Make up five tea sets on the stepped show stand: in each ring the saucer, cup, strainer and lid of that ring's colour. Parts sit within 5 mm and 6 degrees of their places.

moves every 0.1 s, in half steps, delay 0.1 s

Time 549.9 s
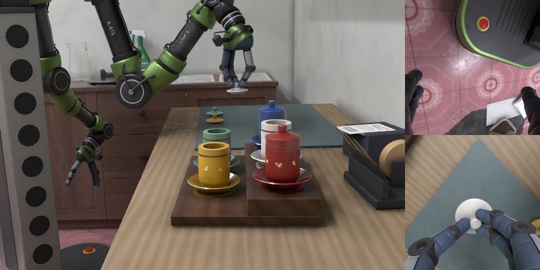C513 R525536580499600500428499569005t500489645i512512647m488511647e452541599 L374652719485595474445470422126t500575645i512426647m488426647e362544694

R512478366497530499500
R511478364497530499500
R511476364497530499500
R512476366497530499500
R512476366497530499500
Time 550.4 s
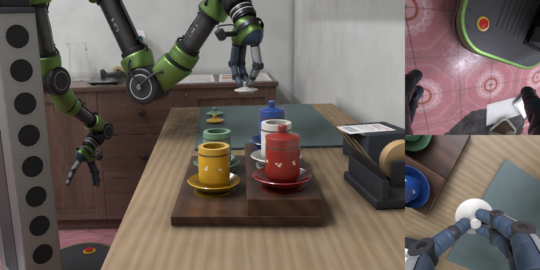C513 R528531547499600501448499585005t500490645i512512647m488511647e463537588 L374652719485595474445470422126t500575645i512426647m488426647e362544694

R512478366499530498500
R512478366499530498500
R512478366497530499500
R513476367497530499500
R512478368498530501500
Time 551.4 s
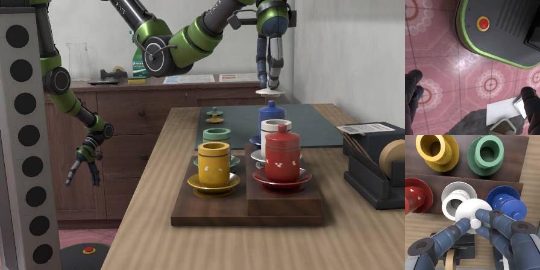C513 R535525489499600501491499600005t500490645i512512647m488511647e480515556 L374652719485595474445470422126t500575645i512426647m488426647e362544694

R503522462
R499512484
Rt500505498m500494497
R498498501499500498500
R498498501
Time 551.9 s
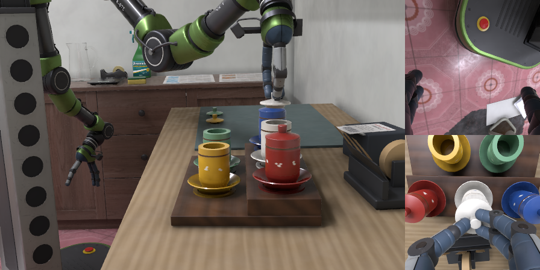C513 R536528482499600500496500600005t500490645i512512647m488511647e480512552 L374652719485595474445470422126t500575645i512426647m488426647e362544694

R498502501
R500524500
R501544502501500497500
R501546502
R499532503
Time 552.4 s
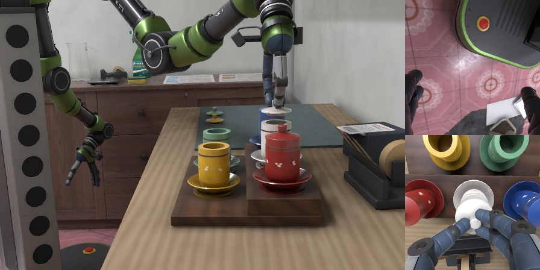C513 R536533482500600500496500600005t500489645i512512647m488510646e479513553 L374652719485595474445470422126t500575645i512426647m488426647e362544694

R498518501
R497514502
hold
R497502499
hold
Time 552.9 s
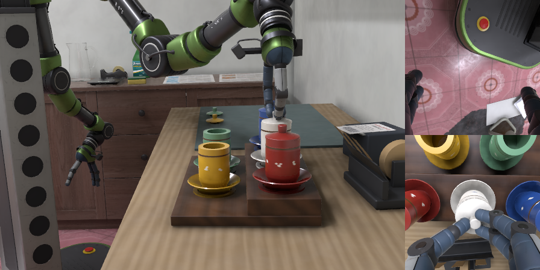C513 R536538482500600500496500600005t500489646i512512647m488510646e478515555 L374652719485595474445470422126t500575645i512426647m488426647e362544694

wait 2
Rt500504499i500497499m500497499
Rt500501500i500499500m500499500
Rt500499500i500501500m500501500
Rt500498500i500502500m500502500
Rt500497500i500504500m500503500
Rt500496500i500505500m500505500
Rt500489500i500512500m500512500
Ri500510500m500512500
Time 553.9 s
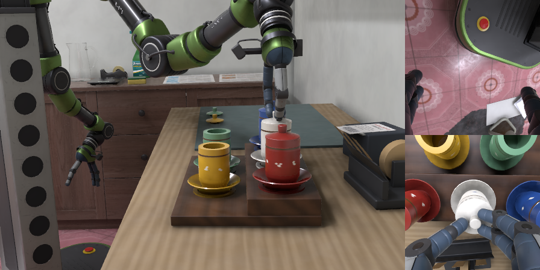C513 R536538482500600500496500600012t500486646i512516647m488513647e478515555 L374652719485595474445470422126t500575645i512426647m488426647e362544694

Ri500505500m500507500
Rm500502500
R497494502i500499500
R496478508500498500500
R495460521500496500500
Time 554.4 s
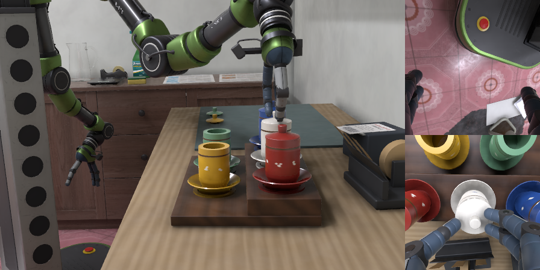C513 R536537482500600500496500600031t500476646i512523647m488523647e478515555 L374652719485595474445470422126t500575645i512426647m488426647e362544694

R489450548500490500500
R484454579500482500500
R480472606500476500500
R477490622501470502500
R477508630501470502500
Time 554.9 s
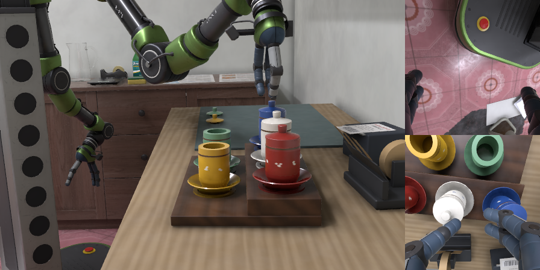C513 R534529494501600499487501599031t500476646i512523647m488523647e477520560 L374652719485595474445470422126t500575645i512426647m488426647e362544694

R475516631501470502500
R475522631501470502500
R475526631501468502500
R475528631501468502500
R475528631503470501500
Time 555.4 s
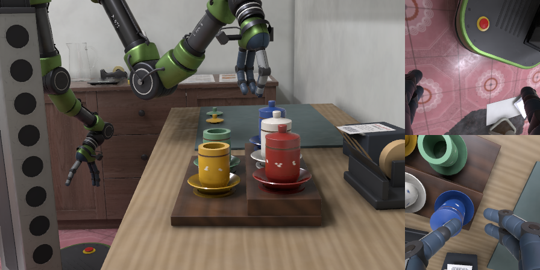C513 R529533526500600499462501592031t500476646i512523647m488523647e468532576 L374652719485595474445470422126t500575645i512426647m488426647e362544694

R474526629503470501500
R474526629503470501500
R476526628501470502500
R476528628500470500500
R476528628502470499500
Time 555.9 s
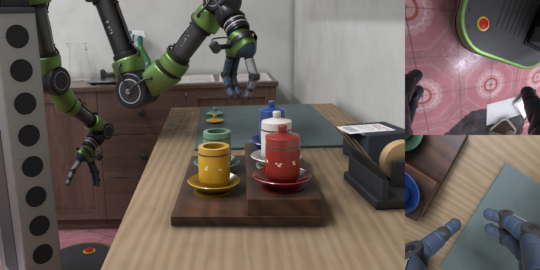C513 R524539555500600499442501581031t500476646i512523647m488523647e455540591 L374652719485595474445470422126t500575645i512426647m488426647e362544694

R476526628503470501500
R476526628503468501500
R476526628503470501500
R476528628503470501500
R476528628503470501500
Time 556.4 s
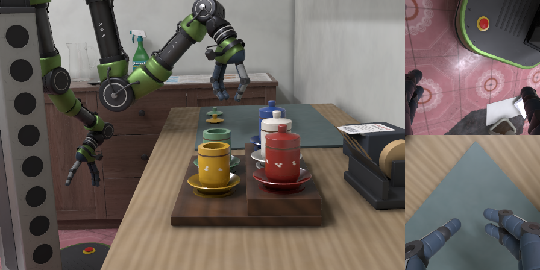C513 R519545581500600499426501567031t500476646i512523647m488523647e440544601 L374652719485595474445470422126t500575645i512426647m488426647e362544694

R478528627502470499500
R478528627502470499500
R478526627503470501500
R478526627503470501500
R478526624503470501500
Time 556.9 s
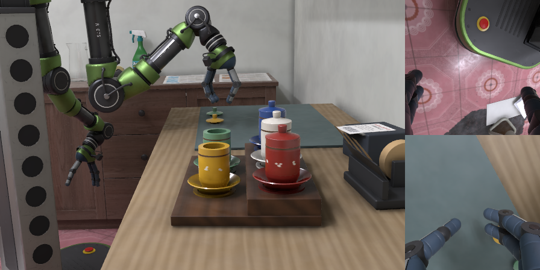C513 R514552612500600499411500546031t500476646i512523647m488523647e430544602 L374652719485595474445470422126t500575645i512426647m488426647e362544694

R481526617503472501500
R484522601503476501500
R487518579503482501500
R492510549
R496504522
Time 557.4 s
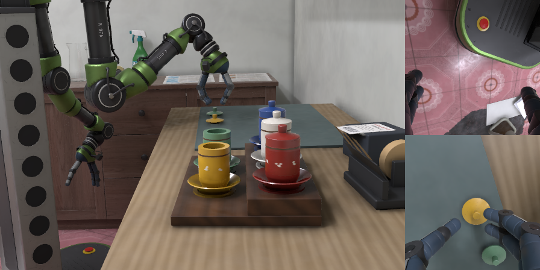C513 R510557635500600499404500529031t500476646i512523647m488523647e429544602 L374652720485595474445470422126t500575645i512426647m488426647e362544694

R499500506500498500500
hold
hold
R499520498502500499500
R501542497
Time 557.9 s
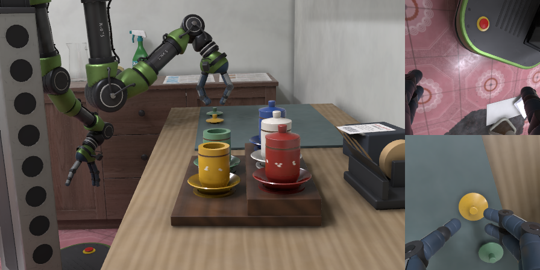C513 R510557636500600499404500527031t500476646i512523647m488523647e429544602 L374652720485595474445470422126t500575645i512426647m488426647e362544694

R501552497
R501546497502500499500
R499534498
R497522499
R497512499
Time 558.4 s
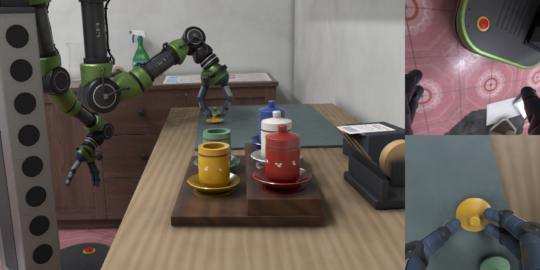C513 R510567636500600500404500527031t500476646i512523647m488523647e425544600 L374652719485595474445470422126t500575645i512426647m488426647e362544694

R499504498
hold
hold
Rt500506500i500495500m500495500
hold
Rt500506500i500495500m500495500
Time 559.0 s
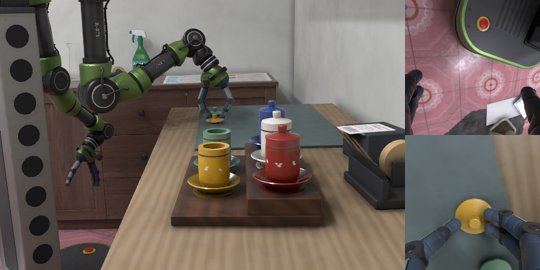C513 R510568636500600500404500527028t500477646i512522647m488522647e424544599 L374652720485595474445470422126t500575645i512426647m488426647e362544694

Rt500506500i500495500m500495500
Rt500506500i500495500m500495500
Rt500506500i500495500m500495500
Rt500506500i500495500m500495500
Rt500506500i500495500m500495500
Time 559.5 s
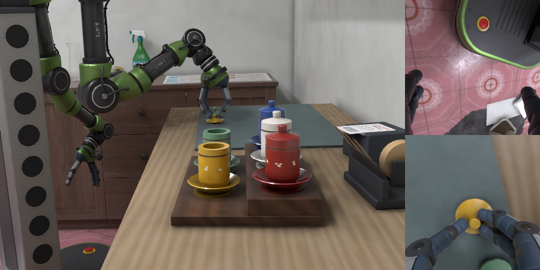C513 R510568636500600500404500527012t500486646i512515647m488515647e424544599 L374652720485595474445470422126t500575645i512426647m488426647e362544694

Rt500501499i500499500m500495500
Rt500504498i500497499m500498499
Rt500507497i500495498m500496498
Rm500498498
R498490494500502500500t500505498i500496498
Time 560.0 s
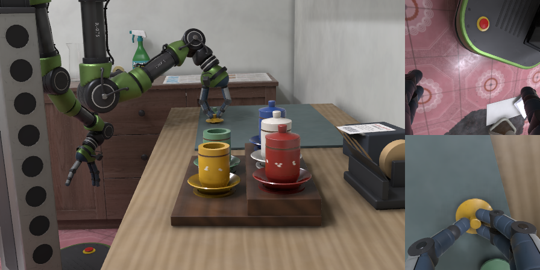C513 R510568636500600500404500527006t500489646i512513647m488512647e424544599 L374652720485595474445470422126t500575645i512426647m488426647e362544694

R497470485500504500500
R497454463500508500500m500497499
R496446435500516500500
R496448409500522500500
R494454388500528500500m500496499
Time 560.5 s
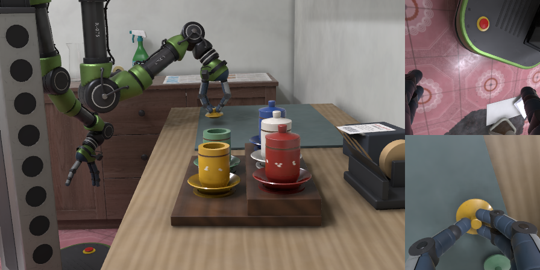C513 R510561631500600500405500532006t500490646i512513647m488512646e425544600 L374652720485595474445470422126t500575645i512426647m488426647e362544694

R494462378500530500500t500505498i500495498
R494468371498532501500
R496472370498534501500
R495476368498534501500m500496498
R493478369498534501500
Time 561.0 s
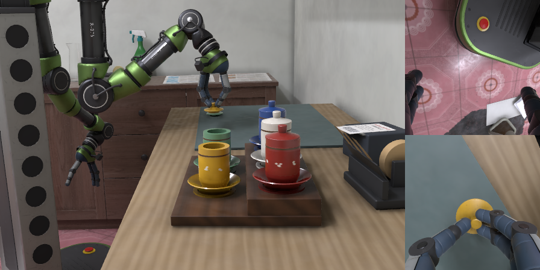C513 R509553604500600501415499553005t500490646i512512647m488512647e423544601 L374652719485595474445470422126t500575645i512426647m488426647e362544694

R493480369498532501500
R495480368497532499500
R495480368497532499500
R493480366497534499500
R493478366498534501500
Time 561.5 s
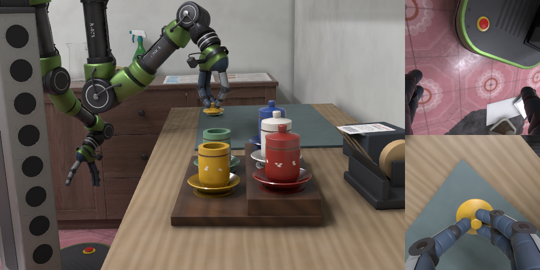C513 R508549575500600501431499572005t500490646i512512647m488512646e429544602 L374652720485595474445470422126t500575645i512426647m488426647e362544694

R493478366498534501500
R495478368498534501500
R495480368497534499500
R495478368497532499500
R493478366497532499500
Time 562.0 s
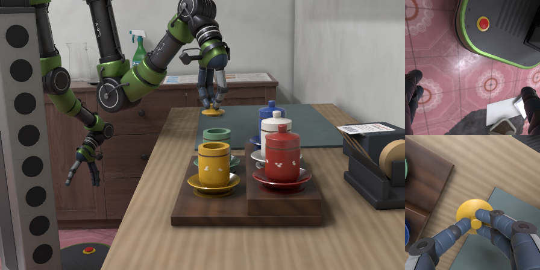C513 R507545549500600501450499586005t500490646i512512647m488512646e442543594 L374652719485595474445470422126t500575645i512426647m488426647e362544694

R493478366498534501500
R493478366498534501500
R495478368498534501500
R493478369497532499500
R493478369497532499500
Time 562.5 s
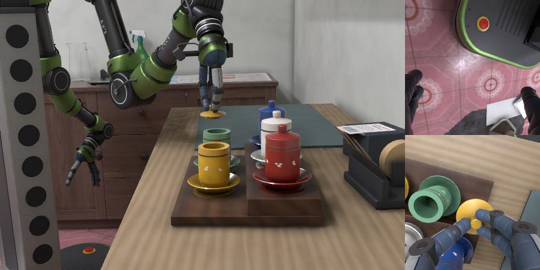C513 R506540516500600501476499597005t500490646i512512646m488512646e454538579 L374652719485595474445470422126t500575645i512426647m488426647e362544694

R493478369499534498500
R495480368499534498500
R494482371497532499500
R493486376498532501500
R495492390498528501500
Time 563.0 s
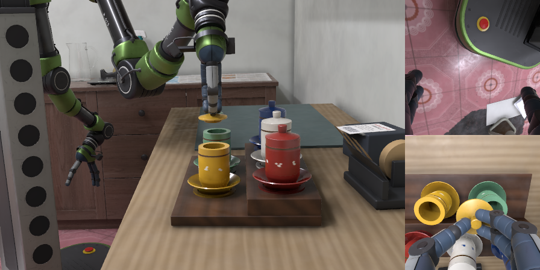C513 R505536487500600501501499600005t500490646i512512646m488512646e461528560 L374652719485595474445470422126t500575645i512426647m488426647e362544694

R494502410497524499500
R496506437497516499500
R497504468
hold
hold
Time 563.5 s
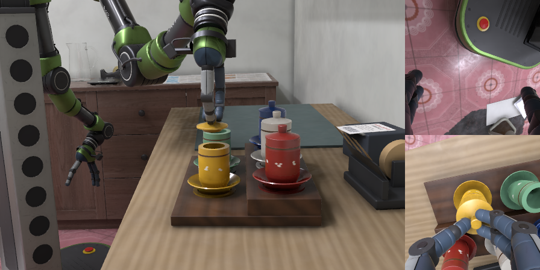C513 R505536469500600501517499599005t500490646i512512646m488512646e465519549 L374652719485595474445470422126t500575645i512426647m488426647e362544694

hold
hold
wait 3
R498498504
hold
hold
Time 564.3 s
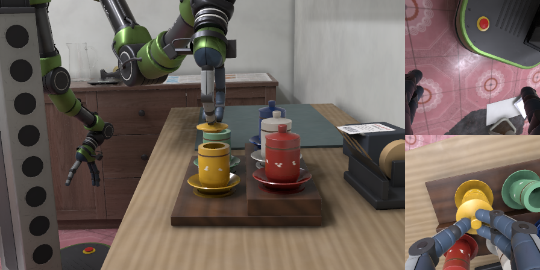C513 R505536469500600500517500599005t500490646i512512646m488512646e465520549 L374652719485595474445470422126t500575645i512426647m488426647e362544694

hold
R499522498
R499542496
R499546498
R497534499
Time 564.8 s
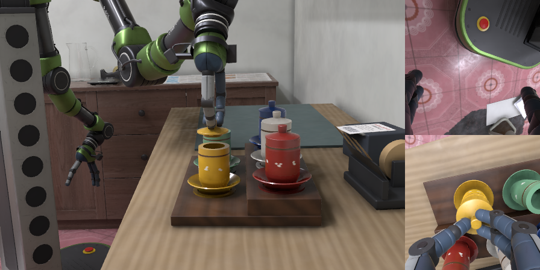C513 R505538469500600500517500599005t500490646i512512646m488512646e464520550 L374652719485595474445470422126t500575645i512426647m488426647e362544694

R498520501499500498500
R498512501
R498506501
hold
R497500499
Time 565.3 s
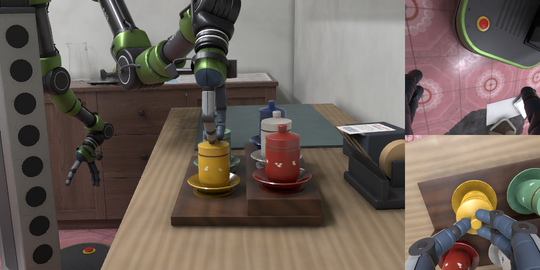C513 R505545469500600500517500599005t500490646i512512646m488512646e463522552 L374652719485595474445470422126t500575645i512426647m488426647e362544694

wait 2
Rt500503499i500498499m500498499
Rt500499500i500499500m500499500
Rt500498500i500501500m500501500
Rt500497500i500503500m500503500
Rt500496500i500505500m500504500
Rt500491500i500509500m500509500
Rt500489500i500513500m500513500
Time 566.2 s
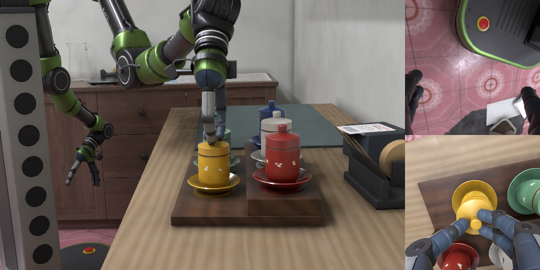C513 R505545468500600500517500599013t500486646i512516646m488516646e463522552 L374652719485595474445470422126t500575645i512426647m488426647e362544694

Ri500508500m500509500
Ri500502500m500502500
hold
R499486506
R499466513500496500500
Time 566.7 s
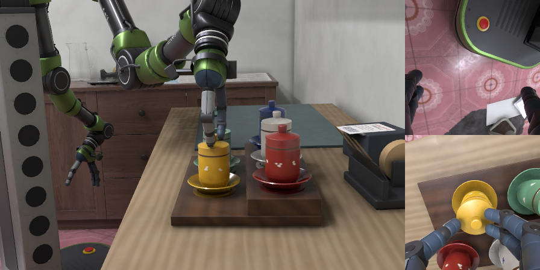C513 R505545468500600500517500599031t500476646i512524646m488524646e463522552 L374652719485595474445470422126t500575645i512426647m488426647e362544694

R499450534500492500500
R501446565500484500500
R501458597500476500500
R501472618500470500500
R502488630501466502500
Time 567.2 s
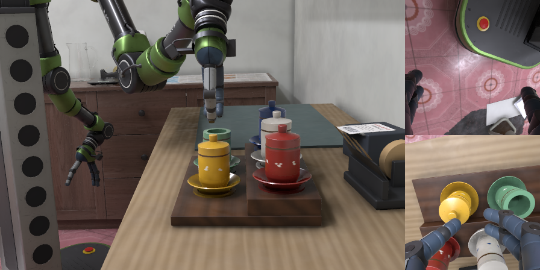C513 R505536481500600499506501600030t500476646i512523646m488523646e463525556 L374652719485595474445470422126t500575645i512426647m488426647e362544694

R502500634501466502500
R503510636503466501500
R502514637503466501500
R502516637502464499500
R502516637502464499500
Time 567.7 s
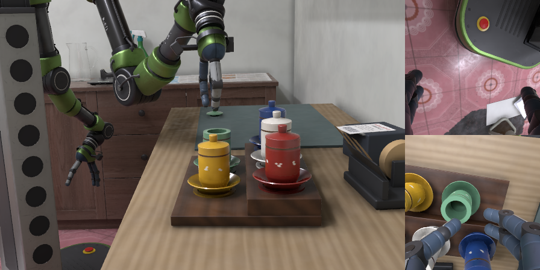C513 R506537511500600499480501598030t500476646i512523646m488523646e457535573 L374652719485595474445470422126t500575645i512426647m488426647e362544694

R502518637503464501500
R502516637503466501500
R503518636503466501500
R503516636502466499500
R503518636502464499500
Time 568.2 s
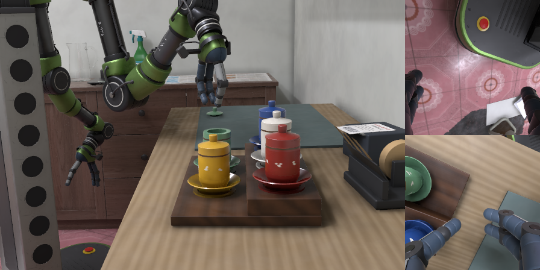C513 R507541541500600499455501589030t500476646i512523646m488523646e446542590 L374652719485595474445470422126t500575645i512426647m488426647e362544694

R502518637502464499500
R502518637503464501500
R502516634503466501500
R502516634503466501500
R502518634502466499500
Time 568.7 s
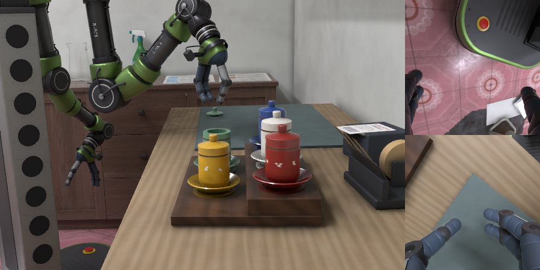C513 R508544571500600499433500574030t500476646i512523646m488523646e433544601 L374652720485595474445470422126t500575645i512426647m488426647e362544694

R503518636502466499500
R503518636503466501500
R503518636503464501500
R503518636503464501500
R503518636503464501500
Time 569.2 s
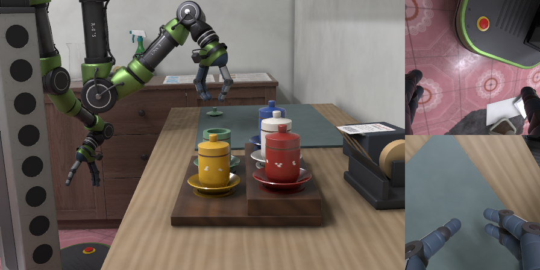C513 R508548601500600499416501554030t500476646i512523646m488523646e426544602 L374652720485595474445470422126t500575645i512426647m488426647e362544694

R503518636503466501500
R503518636503466501500
R503518636503466501500
R503518636503466501500
R503516636502464499500
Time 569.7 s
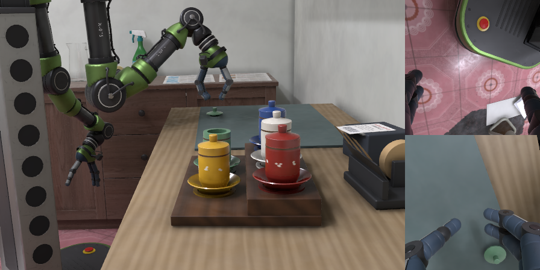C513 R509552629500600499405500532030t500476646i512523646m488523646e429544602 L374652720485595474445470422126t500575645i512426647m488426647e362544694

R503516636502466499500
R503516631503466501500
R502514617503470501500
R503512597504474499500
R501508569503482501500
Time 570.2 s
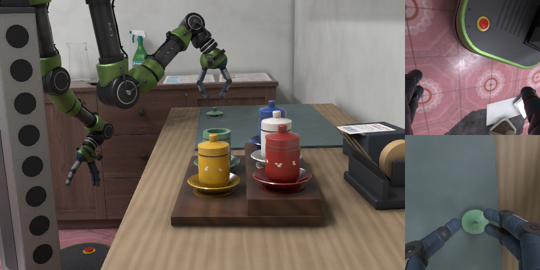C513 R510556658500600499400500507030t500476646i512523646m488523646e437544610 L374652720485595474445470422126t500575645i512426647m488426647e362544694

hold
hold
R498500501
R499500498502500499500
hold
hold
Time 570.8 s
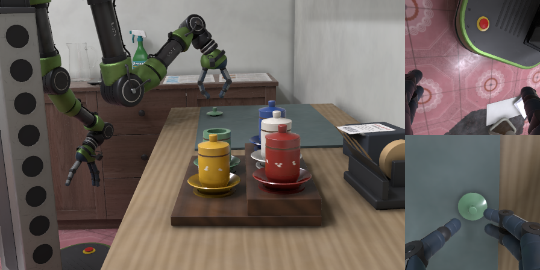C513 R510557666500600500400500499030t500476646i512523646m488523646e440543613 L374652720485595474445470422126t500575645i512426647m488426647e362544694

R502522499
R502544499
R502552499
R502546499
R499534498
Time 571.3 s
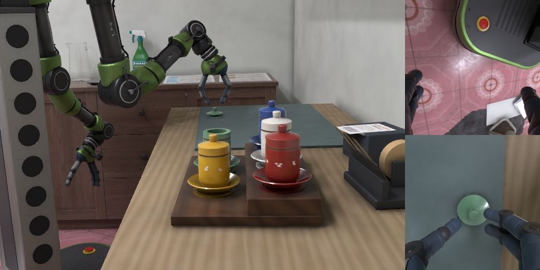C513 R510562666500600500400500499030t500476646i512523646m488523646e438544611 L374652720485595474445470422126t500575645i512426647m488426647e362544694

R499524498
hold
hold
hold
hold
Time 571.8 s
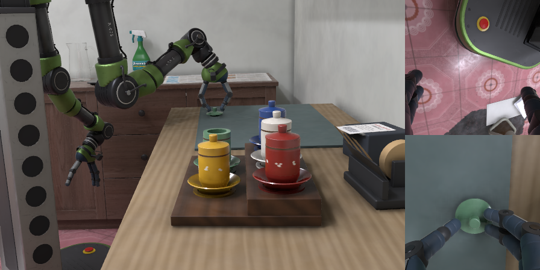C513 R510568666500600500400500499030t500476646i512523646m488523646e436544609 L374652720485595474445470422126t500575645i512426647m488426647e362544694

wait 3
R499500498
hold
hold
Rt500506500i500496501m500496501
hold
Rt500506500i500495500m500495500
Rt500506500i500494500m500494500
Rt500506500i500494500m500494500
Rt500506500i500494500m500494500
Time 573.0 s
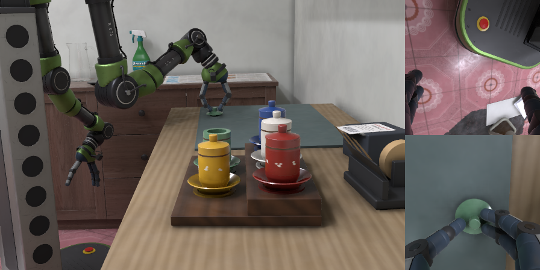C513 R510568666500600500400500499018t500483646i512518647m488518647e436544609 L374652720485595474445470422126t500575645i512426647m488426647e362544694

Rt500506500i500494500m500494500
Rt500506500i500494500m500494500
Rt500500499i500493499m500494499
Rt500504498i500497499m500497499
Rt500508497i500495498m500496498
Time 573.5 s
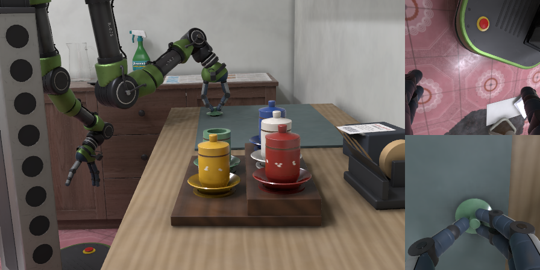C513 R510568666500600500400500499007t500488647i512512648m488511648e436544609 L374652720485595474445470422126t500575645i512426647m488426647e362544694

Rt500510496i500496498m500497498
R500492490502502499500t500508497
R499476477502506499500i500495498m500496498
R498464451500512500500
R497460425500520500500
